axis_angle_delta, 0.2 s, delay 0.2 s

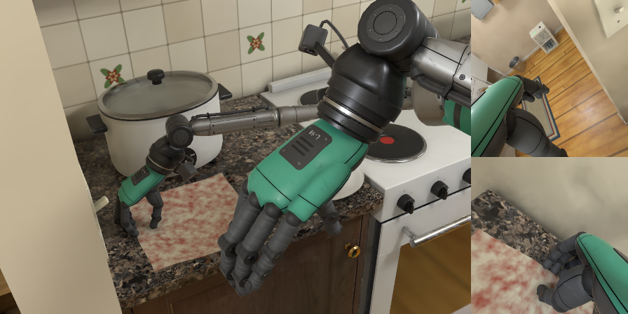R 544 -566 15, 1 -1 -100, 100 -4 1, 25, tips 14 28 124, 21 67 125, 4 68 125, -12 66 122, -27 68 109. L 489 -85 333, 0 0 -100, -100 0 0, 96, tips 15 12 123, 21 -106 124, 4 -106 125, -13 -107 122, -28 -104 102. Camera 669 220 669, -34 -77 -54, -90 44 -6

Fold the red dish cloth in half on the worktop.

right position: -0.8 0.0 -0.4; rotation: 0.46 -0.89 0.01 0.1; gripper: 0.0; thumb: 0.2 2.1 -0.6; index: 0.0 -1.2 -0.3; middle: 0.0 -0.8 -0.2; ring: 0.0 -0.4 0.0; little: 0.0 -0.4 0.0
left position: 0.0 -0.1 0.0
